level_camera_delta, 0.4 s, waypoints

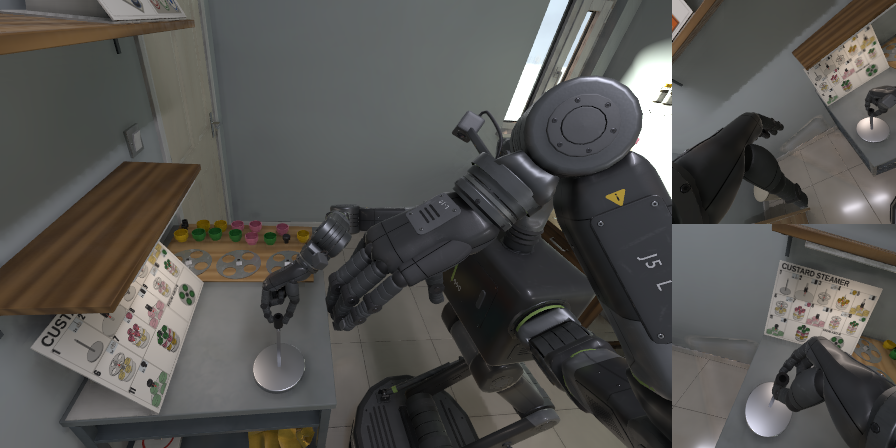R -81 579 459, -1 91 -41, -100 0 3, 7, tips 15 31 124, 15 62 125, 6 45 63, -10 42 56, -22 42 51. L 81 255 237, 0 100 0, 99 0 16, 96, tips 15 12 123, 21 -106 124, 4 -106 125, -13 -107 122, -28 -104 102. Base. Camera 783, 5 56 83, 100 -9 0

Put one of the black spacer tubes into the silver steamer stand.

R500511500500500500493t501509498i502490497m500500500r500500500l501499501 L500500499500500500500
